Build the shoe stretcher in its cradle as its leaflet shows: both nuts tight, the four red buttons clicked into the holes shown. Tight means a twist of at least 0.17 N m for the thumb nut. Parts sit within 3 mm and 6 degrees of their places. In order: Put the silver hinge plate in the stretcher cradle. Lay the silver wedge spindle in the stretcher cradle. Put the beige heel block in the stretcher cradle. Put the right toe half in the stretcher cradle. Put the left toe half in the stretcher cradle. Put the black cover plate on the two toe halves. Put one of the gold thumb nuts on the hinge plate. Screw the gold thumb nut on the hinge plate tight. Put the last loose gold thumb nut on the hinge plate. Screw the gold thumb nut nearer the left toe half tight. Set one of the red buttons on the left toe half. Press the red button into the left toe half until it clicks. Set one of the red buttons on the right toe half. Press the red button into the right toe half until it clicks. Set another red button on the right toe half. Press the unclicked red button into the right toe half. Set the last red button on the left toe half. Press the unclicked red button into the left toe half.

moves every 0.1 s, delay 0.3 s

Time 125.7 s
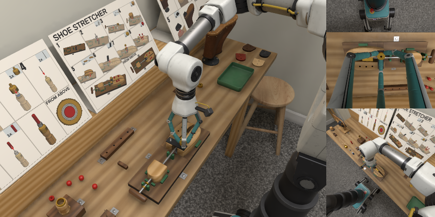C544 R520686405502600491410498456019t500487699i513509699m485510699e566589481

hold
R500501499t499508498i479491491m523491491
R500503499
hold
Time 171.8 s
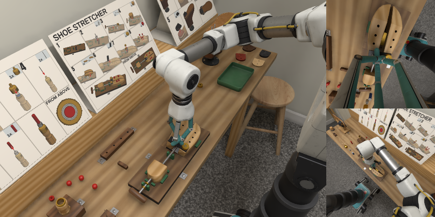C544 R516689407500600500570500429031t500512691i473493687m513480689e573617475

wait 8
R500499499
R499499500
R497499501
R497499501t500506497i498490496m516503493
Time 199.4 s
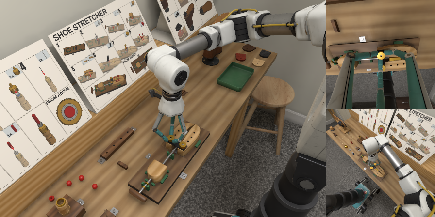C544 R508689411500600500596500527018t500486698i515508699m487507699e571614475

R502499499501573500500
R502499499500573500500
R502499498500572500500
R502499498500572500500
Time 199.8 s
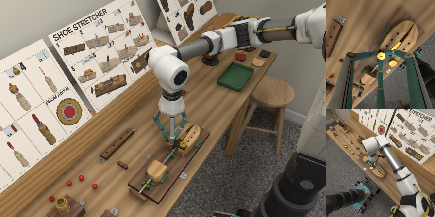C544 R509689412500600500584500446018t500487698i515509699m486507699e573620473

R501499498500572500500
R501499498500573500500t500518494m526488489
R501498498500561500500t500515495i478489491m523490491
R500498498500538500500t500517494i475488489m526488489
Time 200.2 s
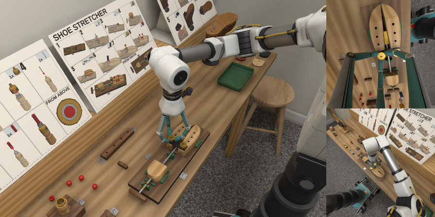C544 R509689412500600500516500401018t500487698i515509699m486507699e576627470

Rt500518494i474487489m527487488
Rt500515495i477490491m523489491
R500498498501501500500t500512497i481492493m519491493
hold
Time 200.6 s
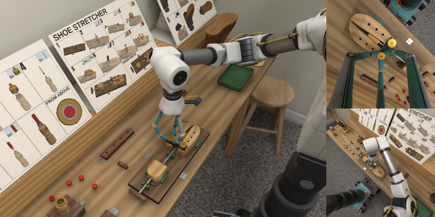C544 R509689412500600500457500410018t500487698i515509699m487508699e578633466

hold
R501498498500496500500t500509497i485494495m514493495
R501499498500489500500t500503499i495498499m505498499
R501499498500470500500t500499500i501500500m500501500
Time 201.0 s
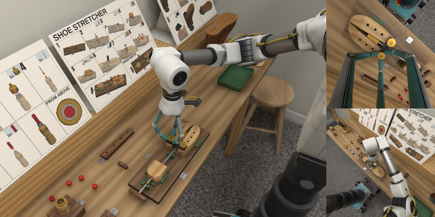C544 R509689412500600500453500412018t500486699i515509699m487508699e578633465

R500499498500451500500t500499500i501500500m499501500
R500499499500436499500t500499500i502500500
R500499499500430499500t500498500i503501500m500502500
R500499499500429500500t500495499i504502500m497503499
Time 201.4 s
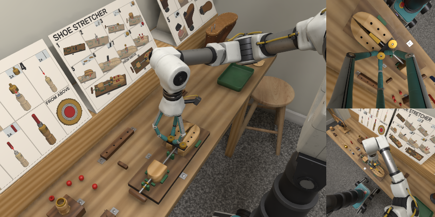C544 R509689411500600500471500404022t500485699i516510699m484508700e577632466

R501499499500428500500t500495500
R501499499500428500500t500496500i501501500
R501499499500428500500m499500500
R500499499500428499500
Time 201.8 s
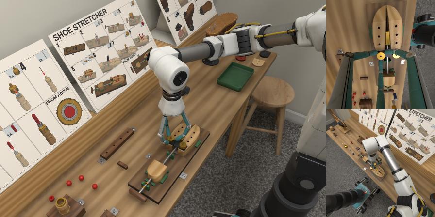C544 R509689411500600500548500412029t500480699i519511699m482511700e574625470

R500499499500428499500
R500499499500428500500
R501499499500429500500
R501498499500429500500
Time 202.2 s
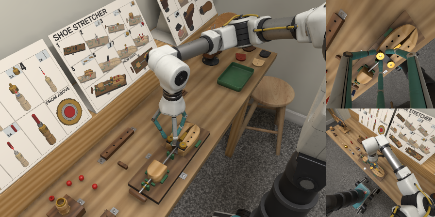C544 R509689412500600500594500466032t500478699i520511699m480511699e572618473

R501499499500428500500
R500499499500428500500
R500499499500428499500
R500499499500428499500
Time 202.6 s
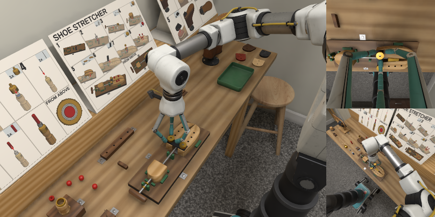C544 R509689412500600501584500555032t500478699i520511699m480511699e570612475

R500499499500428499500
R500499499500428500500
R501499498500428500500
R501499498499428500500
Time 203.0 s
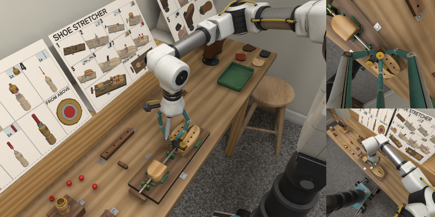C544 R509689412500600501515499599032t500478699i520511699m480511699e568607477

R501499498500428499500
R500498499500429499500
R500499499500429500500
R500499499500428500500
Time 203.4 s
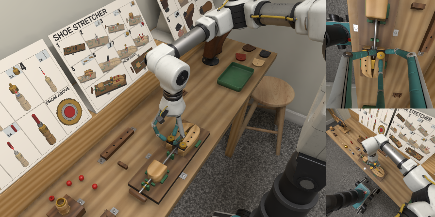C544 R509689411500600500437499578032t500478699i520511699m480511699e566602477

R500499499500432500500
R500499499500451500500
R501499498500473499500
hold
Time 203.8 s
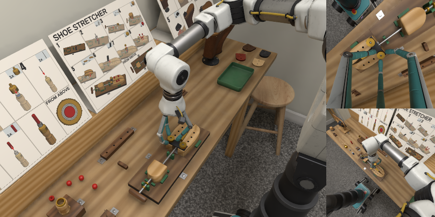C544 R509689411499600500400499507032t500478699i520511699m480511699e565597478

hold
R500499499
hold
Rt500504500i496498500m504498500
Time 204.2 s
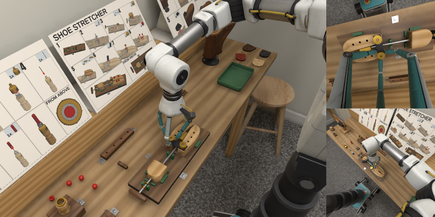C544 R509689411500600500403500474032t500478699i520511699m480511699e564595478

hold
Rt500504500i496498500m504498500
Rt500504500i496498500m504498500
Rt500504500i500499500m504498500
Rt500504500m504498500
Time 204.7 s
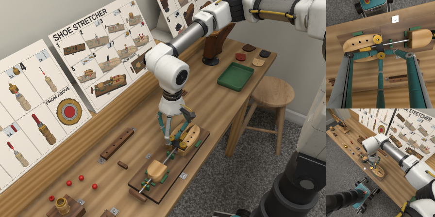C544 R509689411500600500403500474025t500482699i517510699m484509699e564595478

R500499499500513500500t500504499i493496498m506497498
R500499499500535501500t500510496i483490494m514491494
R501499499500556501500t500513495i479489492m517489492
R501499499500568500500t500514495m516489493
R501499498500572500500
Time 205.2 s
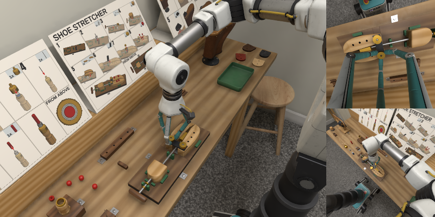C544 R509689411500600500402500481021t500484700i516509700m487509700e564595478

R500499499500573500500i480489492m516490493
R500498499501573500500t500515494i479488491m518489492
R500498499501573500500t500516494i478487491m520489492
R500499499500573500500t500517494i477486490m521488491
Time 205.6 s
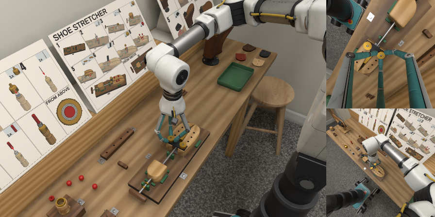C544 R509689411500600500410500544019t500485699i515509699m487508699e565599478

R499498499500573501500t500518493i475486489m522487490
R500498499500573501500t500519493i474485488m523486489
R500498499501573500500m523487490
R500498499501573500500i475485489
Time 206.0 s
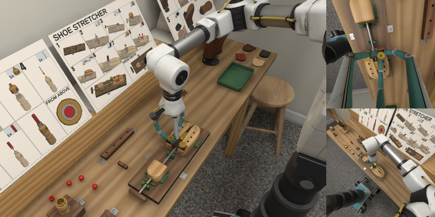C544 R509689411500600500483500599019t500485698i515509699m487507699e567604477

R500499499500573500500
R500499499500573500500
R500499499500573500500
R500498500501573500500
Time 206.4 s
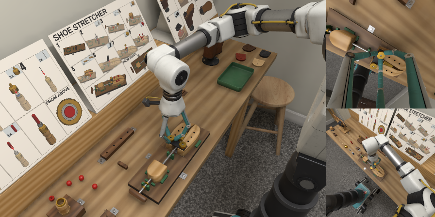C544 R509689411500600500562500578018t500485698i514509699m487507699e569609476

R501498500501573500500
R501498500501573500500i476484489m524487489
R501498499500573500500
R502498499500572500500
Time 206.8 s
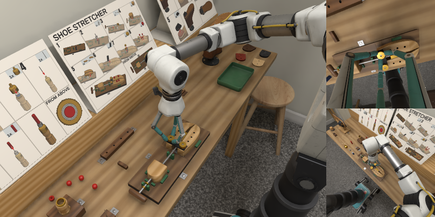C544 R509689411500600500600500506018t500485698i514509699m487507699e571615474

R502499499500572500500
R502499499501573500500i477483489m525488489
R501499499501573500500
R501499499501573500500
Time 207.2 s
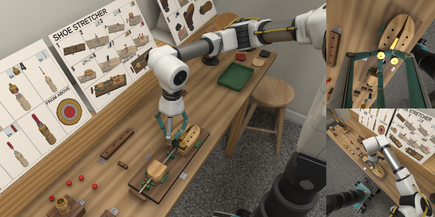C544 R509689411500600500571500430018t500485698i514509699m487507699e573621472

R502499499500573500500
R502499498500560500500
R502499498500538500500
R501498498
